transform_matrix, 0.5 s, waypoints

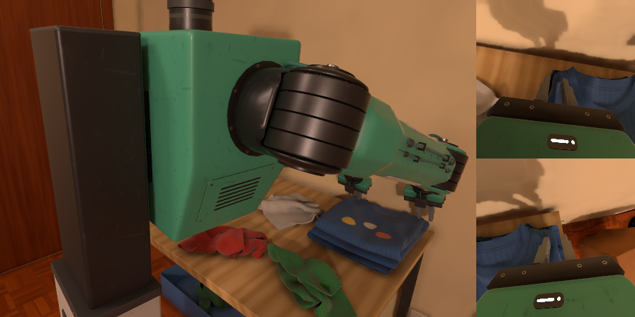R 875 -186 83, 41 -8 -91, 6 -99 12, 24. L 848 58 79, 58 17 -79, 13 -99 -11, 24. Base. Camera -256 -479 584, 63 71 -32, 75 -66 4
right matrix: 0.909 0.064 0.412 0.875 0.105 -0.991 -0.079 -0.186 0.403 0.115 -0.908 0.083; gripper: 0.024
left matrix: 0.801 0.130 0.585 0.848 0.037 -0.985 0.168 0.058 0.598 -0.113 -0.794 0.079; gripper: 0.024
base: 0.000 0.000 0.000

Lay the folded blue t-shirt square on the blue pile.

right matrix: 0.909 0.063 0.413 0.877 0.105 -0.991 -0.079 -0.200 0.404 0.115 -0.907 0.084
left matrix: 0.784 0.131 0.607 0.847 0.029 -0.984 0.174 0.071 0.620 -0.119 -0.775 0.079
